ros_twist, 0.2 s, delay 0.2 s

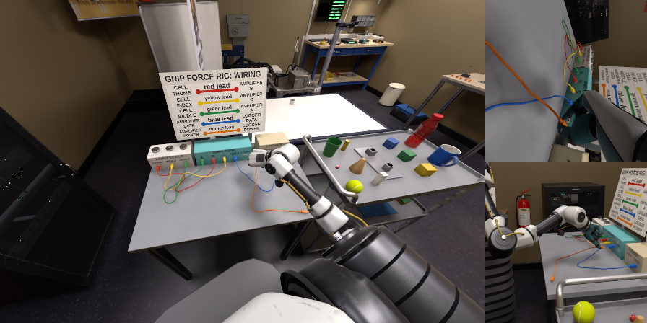R 500 -376 81, 49 -36 -80, 58 82 -1, 0, tips 15 37 124, 16 58 126, 7 45 63, -10 42 56, -22 42 51. Base. Camera 67 -46 650, 61 -35 -71, -50 -87 0

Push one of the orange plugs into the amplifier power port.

twist: {linear: {x: 0.099, y: 0.007, z: -0.077}, angular: {x: 0.01, y: 0.00, z: 0.28}}
gripper: {position: 0.000}
thumb: {thumb_x: 0.000, thumb_y: 0.000, thumb_z: 0.000}
index: {index_x: 0.000, index_y: 0.000, index_z: 0.000}
middle: {middle_x: 0.000, middle_y: 0.000, middle_z: 0.000}
ring: {ring_x: 0.000, ring_y: 0.000, ring_z: 0.000}
little: {little_x: 0.000, little_y: 0.000, little_z: 0.000}
cmd_vel: {linear: {x: 0.000, y: 0.000}, angular: {z: 0.00}}
